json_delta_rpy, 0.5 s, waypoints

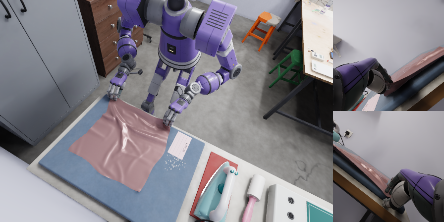R 368 -152 825, 60 8 -80, 79 12 60, 18, tips 15 30 125, 21 63 125, 4 64 125, -12 64 122. L 383 158 857, 69 -10 -72, -71 10 -69, 0, tips 11 -47 121, 21 -52 125, 4 -57 126, -12 -49 122. Camera 809 266 1563, -56 -16 -81, -44 89 13

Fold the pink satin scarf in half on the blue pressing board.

{"right": {"position": {"x": -2.9, "y": -1.1, "z": -4.1}, "rotation": {"roll": 0.9, "pitch": -4.2, "yaw": -0.3}, "grip": 0.14, "thumb": {"thumb_x": 0.0, "thumb_y": 3.8, "thumb_z": -1.0}, "index": {"index_x": 0.2, "index_y": -0.8, "index_z": 0.0}, "middle": {"middle_x": 0.1, "middle_y": -3.1, "middle_z": -1.0}, "ring": {"ring_x": 0.0, "ring_y": -5.0, "ring_z": 0.0}}, "left": {"position": {"x": 0.1, "y": -0.1, "z": 0.0}, "thumb": {"thumb_x": 6.1, "thumb_y": -11.6, "thumb_z": -4.5}, "index": {"index_x": -0.6, "index_y": 9.9, "index_z": -4.1}, "middle": {"middle_x": 0.3, "middle_y": 7.4, "middle_z": -3.5}, "ring": {"ring_x": 0.0, "ring_y": -0.4, "ring_z": 0.0}}}
